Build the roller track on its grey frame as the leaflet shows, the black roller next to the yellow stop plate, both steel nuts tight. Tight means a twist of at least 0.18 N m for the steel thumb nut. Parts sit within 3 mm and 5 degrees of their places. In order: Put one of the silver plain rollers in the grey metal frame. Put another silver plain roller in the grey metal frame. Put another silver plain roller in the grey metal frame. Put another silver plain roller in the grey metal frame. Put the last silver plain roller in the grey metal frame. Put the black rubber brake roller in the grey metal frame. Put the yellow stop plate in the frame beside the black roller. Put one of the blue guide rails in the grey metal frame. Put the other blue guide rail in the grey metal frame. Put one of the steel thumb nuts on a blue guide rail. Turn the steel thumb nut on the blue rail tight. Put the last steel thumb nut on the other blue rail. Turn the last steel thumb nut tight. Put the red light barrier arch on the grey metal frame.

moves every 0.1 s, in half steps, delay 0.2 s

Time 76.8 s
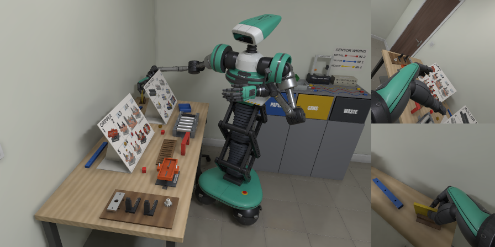C527 R417691743503586450400500495000t515537624i517554625m507543571r490540563l479539557e522639753 L559614569415510551551502586096t515512623i521394624m504394625r487393622l472396602e670666597

Rm500500497r500500497l500500498
Rm500500497r500500497l500500498
R500490500
R500476500m500500497r500501497l500501498
R500454500
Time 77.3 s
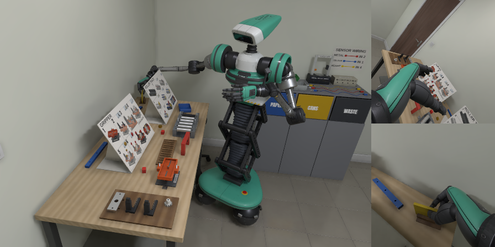C527 R417691743503586450400500495000t515537624i517554625m507544567r491540559l479540554e522639753 L559614569415510551551502586096t515512623i521394624m504394625r487393622l472396602e670666597

R501434498
R506414494498498503500m500501498r499501499l500501499
R512404488494494506500
R516396481492490509500e520484521
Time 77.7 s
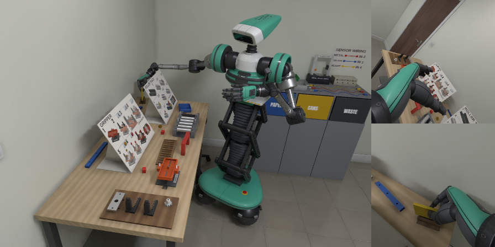C527 R417681742502586450400500495000t515537624i517554625m507544564r491541557l479540552e524636756 L559614569415510551551502586096t515512623i521394624m504394625r487393622l472396602e670666597

R519390476493486512500r500501499l500501499e517484519
R521386473493484512500e512486514
R521386468492484514500e507490509
R523388465490484513500e503490507
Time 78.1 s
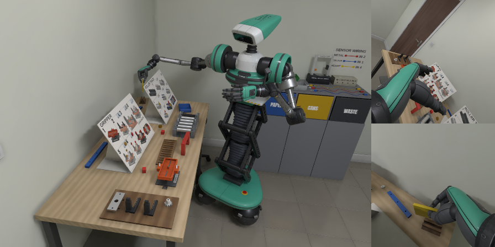C527 R421660738500584446401492488000t515537624i517554625m507545563r490542556l478542551e528633760 L559614569415510551551502586096t515512623i521394624m504394625r487393622l472396602e670666597

R526390464491486511500e503488507
R532394461492486509500e501494503
R537396457492486509500e494506494
R547404453492482509500e493512491
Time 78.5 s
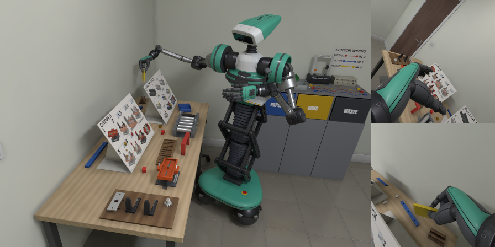C527 R426638731499581442404483479000t515537624i517554625m507545563r490543556l478542551e529631761 L559614569415510551551502586096t515512623i521394624m504394625r487393622l472396602e670666597

R556412449495478509500
R566426444496474507500
R576440438499470506500
R585460436500466504500
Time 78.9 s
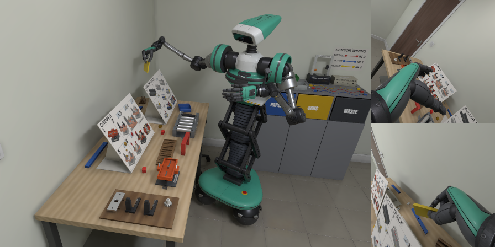C527 R436619722501579439409476467000t515537624i517554625m507545563r490543556l478542551e528633760 L559614569415510551551502586096t515512623i521394624m504394625r487393622l472396602e670666597

R588482434502462504500e513512501
R591506433503462502500e520516502
R590526435504462500500e525524501
R587544436507464497500e528528500
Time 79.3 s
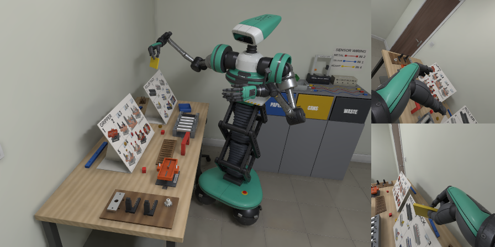C527 R453612709512580441419473447000t515537624i517554625m507545563r490543556l478542551e531636760 L559614569415510551551502586096t515512623i521394624m504394625r487393622l472396602e670666597

R584554438507466497500t503517494e531528500
R580566440508468495500e533528499
R576572443506470494500e536528498
R572576445506472494500e538524499
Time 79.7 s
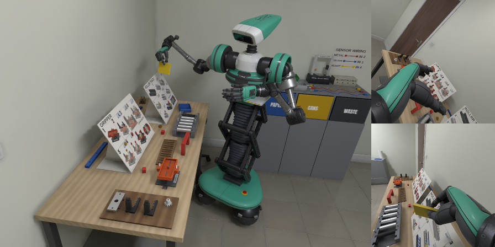C527 R471621697525583450434477429000t515537624i517554625m507545563r490543556l478542551e537641760 L559614569415510551551502586096t515512623i521394624m504394625r487393622l472396602e670666597

R571580447506474494500e538522499
R568584448508476495500e535518500
R566586448509476496500
R564586447509474496500
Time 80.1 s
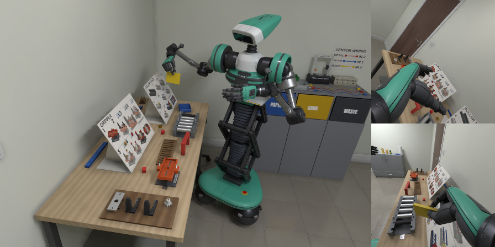C527 R486637687537584460447483417000t515537624i517555625m507545563r490543556l478542551e544646760 L559614569415510551551502586096t515512623i521394624m504394625r487393622l472396602e670666597

R561588448511474497500
R558588449511472497500
R556588452513472498500e492492502
R550584455511474497500
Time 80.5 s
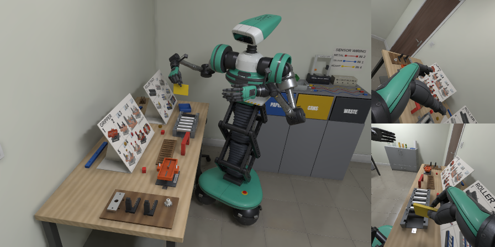C527 R499655677545585473463490408000t515537624i517555625m507545563r490543556l478542551e547647760 L559614569415510551551502586096t515512623i521394624m504394625r487393622l472396602e670666597

R545576459510478499500
R536560468507482500500
R525542478506488501500t504516494
R514524488504494500500
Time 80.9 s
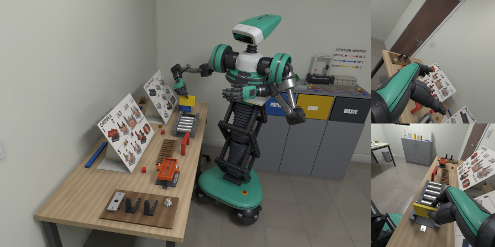C527 R510671669549586488479498402000t515537624i517555625m507545563r490543556l478542551e544646760 L559614569415510551551502586096t515512623i521394624m504394625r487393622l472396602e670666597

R509510493
R504502498500498500500
hold
hold
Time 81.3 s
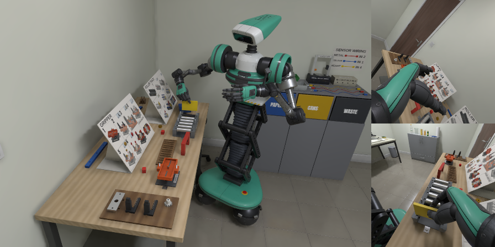C527 R513676667550586492484501401000t516537624i517555625m507545563r490543556l478542551e542646760 L559614569415510551551502586096t515512623i521394624m504394625r487393622l472396602e670666597

hold
R502502501500504504500
R505506503498506511500
R505508503498506515500
R505506503499504513500
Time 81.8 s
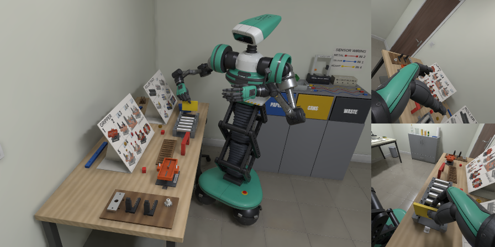C527 R513676667548587492483500401000t516537624i517555625m507545563r490543556l478542551e545646760 L559614569415510551551502586096t515512623i521394624m504394625r487393622l472396602e670666597

R502508501499502509500
R502510501
R504512500
R507510500
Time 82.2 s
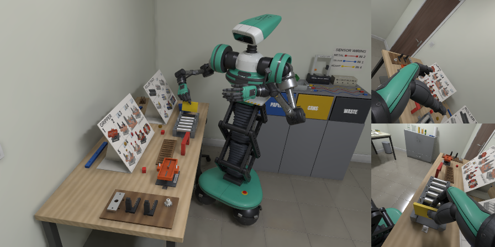C527 R513678667541591489481497402000t516537624i517555625m507545563r490543556l478542551e549647761 L559614569415510551551502586096t515512623i521394624m504394625r487393622l472396602e670666597

R505510499499500497500
R500510500499500495500
R492512502499502490500
R487510502498500487500
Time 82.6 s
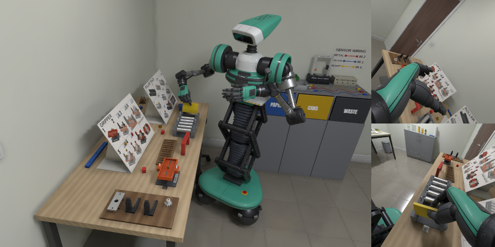C527 R514680667542590489481497402000t516537624i517555625m507545563r490543556l478542551e549647761 L559614569415510551551502586096t515512623i521394624m504394625r487393622l472396602e670666597

R490506501499500490500
hold
hold
hold
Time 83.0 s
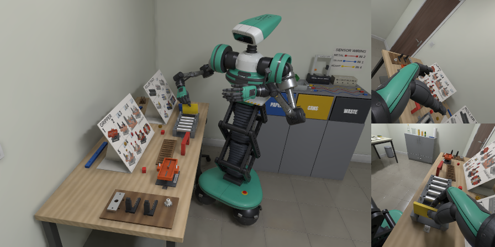C527 R512682668548587488480498402000t516537624i517555625m507545563r490543556l478542551e547648760 L559614569415510551551502586096t515512623i521394624m504394625r487393622l472396602e670666597

R500506500501500503500
R500514500501500505500
R500524500502500508500
R502526501503500511500e509494505
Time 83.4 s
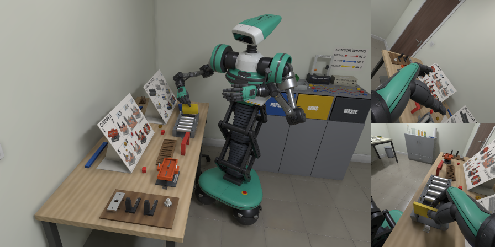C527 R512683668547587489480498402000t516537624i517555625m507545563r490543556l478542551e548648760 L559614569415510551551502586096t515512623i521394624m504394625r487393622l472396602e670666597

R503526499503500511500
R504522500502500508500
R504518500
R506516501502500504500
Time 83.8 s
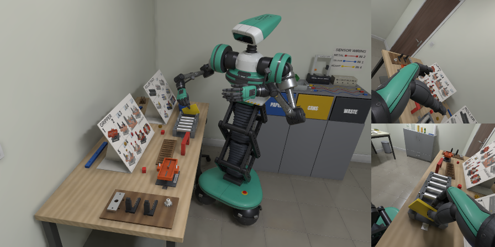C527 R512687668541590490480498402000t517538624i517555625m507545563r490543556l478542551e549647760 L559614569415510551551502586096t515512623i521394624m504394625r487393622l472396602e670666598

R504514500502500501500
hold
hold
R504504500
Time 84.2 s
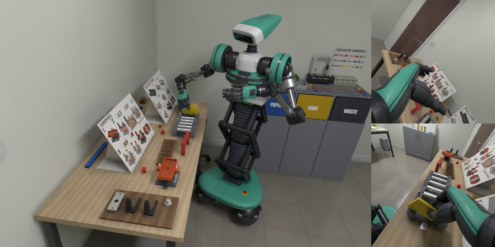C527 R512688668540591490480498402000t517538624i517555625m507545563r490543556l478542551e549647760 L559614569415510551551502586096t515512623i521394624m504394625r487393622l472396602e670666598

R504496500
R504486500
R504472500
R502464501
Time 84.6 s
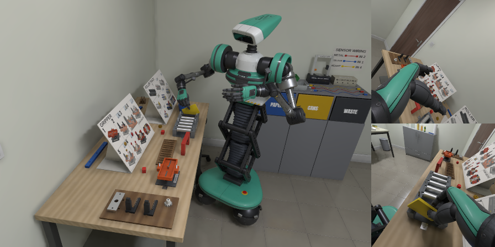C527 R512687668540591490480498402000t517538624i517555625m507545563r490543556l478542551e549647761 L559614569415510551551502586096t515512623i521394624m504394625r487393622l472396602e670666598

R500460500
R498462499
R500464500
R499472502t501516494
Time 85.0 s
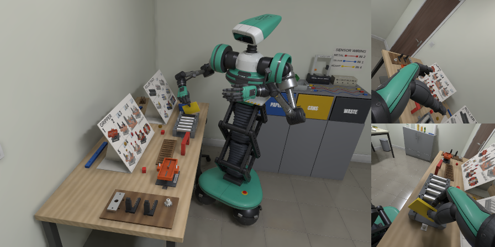C527 R512680668540591490480498402000t517537624i517555625m507545563r490543556l478542551e548646761 L559614569415510551551502586096t515512623i521394624m504394625r487393622l472396602e670666597

R500478500
hold
R500494500
hold
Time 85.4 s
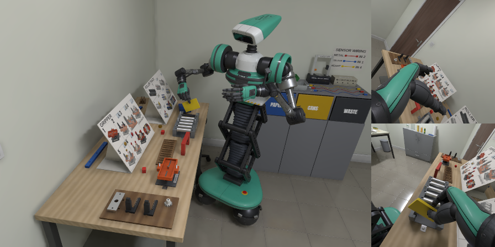C527 R512675668540591490480498402000t517538624i517555625m507545563r490543556l478542551e547646761 L559614569415510551551502586096t515512623i521394624m504394625r487393622l472396602e670666598

hold
hold
R490500501
R477500503
R464498506
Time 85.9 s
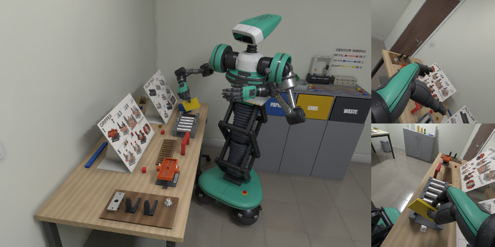C527 R512675668540591490480498402000t517538624i517555625m507545563r490543556l478542551e547646761 L559614569415510551551502586096t515512623i521394624m504394625r487393622l472396602e670666598

R460500509
R465504507
R476508505
R487510502
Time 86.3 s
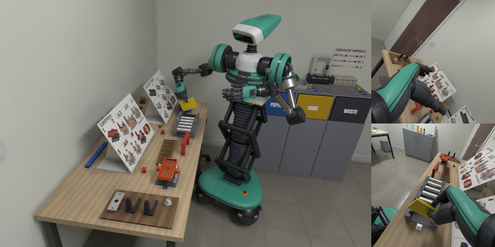C527 R505675669540591490480498402000t517538624i517555625m507545563r490543556l478542551e543646760 L559614569415510551551502586096t515512623i521394624m504394625r487393622l472396602e670666598

R497510501
R500506500
hold
R500502500
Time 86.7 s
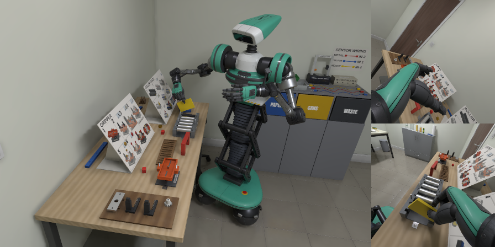C527 R503677669540591490480498402000t517538624i517555625m507545563r490543556l478542551e542646759 L559614569415510551551502586096t515512623i521394624m504394625r487393622l472396602e670666598

hold
hold
R505502499
R513504498t500516494
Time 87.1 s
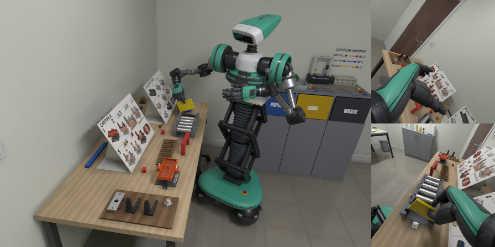C527 R503677669540591490480498402000t517538624i517555625m507545563r490543556l478542551e542646759 L559614569415510551551502586096t515512623i521394624m504394625r487393622l472396602e670666598

R518506497
R521508496
R523510497e514496508
R523512497
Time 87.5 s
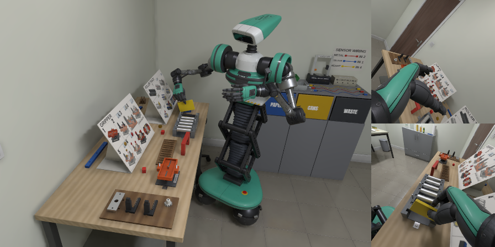C527 R505678669540591490480498402000t516538624i517555625m507545563r490543556l478542551e544647760 L559614569415510551551502586096t515512623i521394624m504394625r487393622l472396602e670666598

R520514498
R516512496
R511510497
R505504499
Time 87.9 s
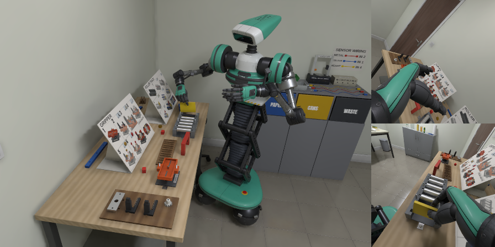C527 R510681668540591490480498402000t516538624i517555625m507545563r490543556l478542551e547646761 L559614569415510551551502586096t515512623i521394624m504394625r487393622l472396602e670666597

R502502501
hold
hold
R500500500
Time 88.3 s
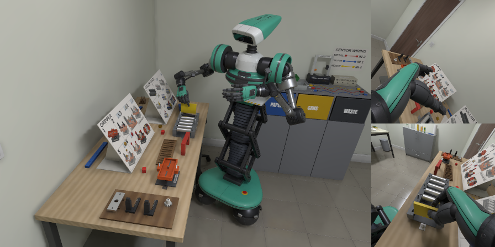C527 R511682668540591490480498402000t516538624i517555625m507545563r490543556l478542551e548646761 L559614569415510551551502586096t515512623i521394624m504394625r487393622l472396602e670666597

hold
R500498500499502502500
R500496500498504503500
R501496498497504505500
R505498496499502506500
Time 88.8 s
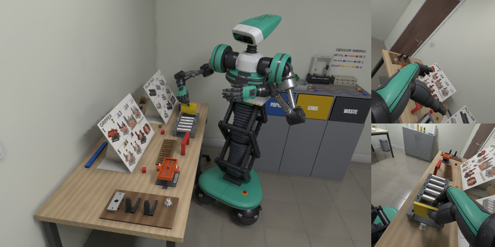C527 R511682668539592489479497402000t516538624i517555625m507545563r490543556l478542551e549646761 L559614569415510551551502586096t515512623i521394624m504394625r487393622l472396602e670666597

R505500496499500506500
hold
hold
R501494498502502501500
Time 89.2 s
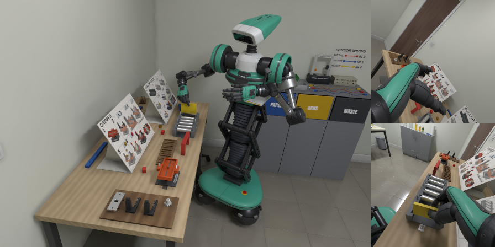C527 R511681668535593488478495403000t515538624i517555625m507545563r490543556l478542551e551647761 L559614569415510551551502586096t515512623i521394624m504394625r487393622l472396602e670666597

R505490496503502502500
R512488496504502509500
R518490497503502514500e524506498
R515492498t503515495
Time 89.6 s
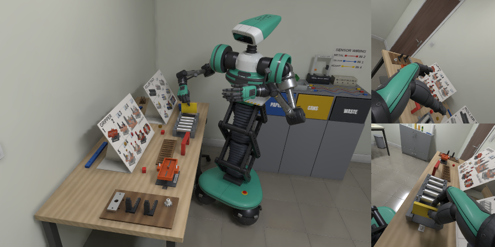C527 R512680667532594489477497403000t515538624i517555625m507545563r490543556l478542551e551646762 L559614569415510551551502586096t515512623i521394624m504394625r487393622l472396602e670666597

R505494499500500504500
R500498500
hold
hold
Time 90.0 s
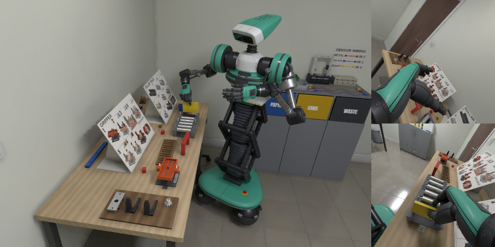C527 R514679667528596489477496403000t516538624i517555625m507545563r490543556l478542551e554647762 L559614569415510551551502586096t515512623i521394624m504394625r487393622l472396602e670666597

R496500502500504500500
R495502504500508500500
hold
hold
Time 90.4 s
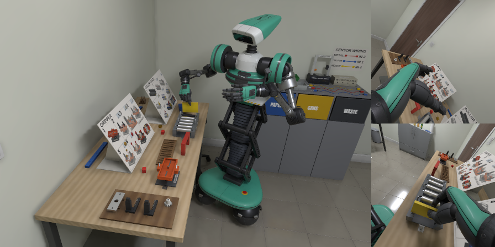C527 R513679667528595489475496403000t516538624i517555625m507545563r490543556l478542551e555647762 L559614569415510551551502586096t515512623i521394624m504394625r487393622l472396602e670666597

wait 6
R498500499
R498502499500498500500
R498506499
R498508499
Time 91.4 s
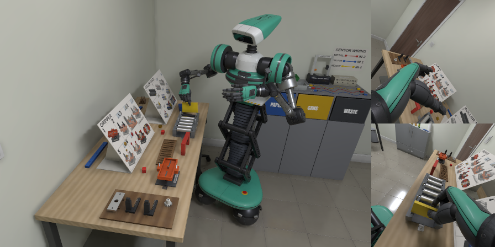C527 R513680667527595489474496404000t516538624i517555625m507545563r490543556l478542551e555647762 L559614569415510551551502586096t515512623i521394624m504394625r487393622l472396602e670666597

R496506500
R495504501
R495504501
R497508501
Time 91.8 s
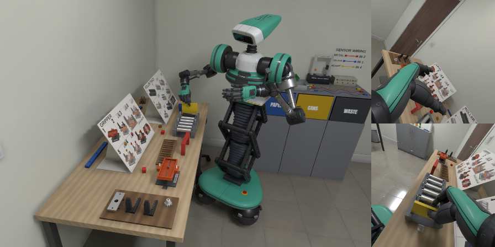C527 R512681667528595489475496403000t516538624i517555625m507545563r490543556l478542551e554647761 L559614569415510551551502586096t515512623i521394624m504394625r487393622l472396602e670666597

R503510499502498501500
R504508500502498504500
R504506500
R503506499500500504500
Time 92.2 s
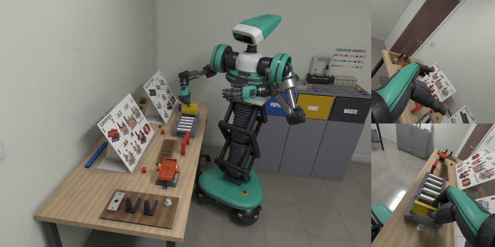C527 R512683667527596490475496403000t516538624i517555625m507545563r490543556l478542551e554647761 L559614569415510551551502586096t515512623i521394624m504394625r487393622l472396602e670666597

R503504499
hold
hold
hold
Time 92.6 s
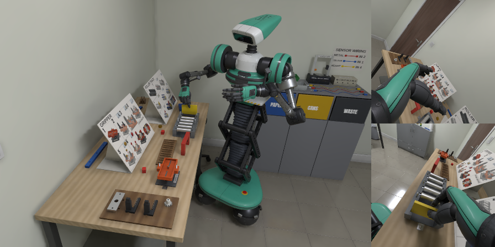C527 R512684667525596490476496403000t516537624i517555625m507545563r490543556l478542551e555647762 L559614569415510551551502586096t515512623i521394624m504394625r487393622l472396602e670666597

R500504500501500503500
R503508499
R504514500501500505500
R505518499
R504522500500500504500
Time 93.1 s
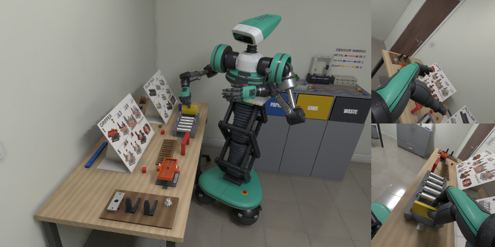C527 R513685667524597490476496403000t516538624i517555625m507545563r490543556l478542551e556647762 L559614569415510551551502586096t515512623i521394624m504394625r487393622l472396602e670666597

R503524499501500503500
R502520501501500503500
R500514500
hold
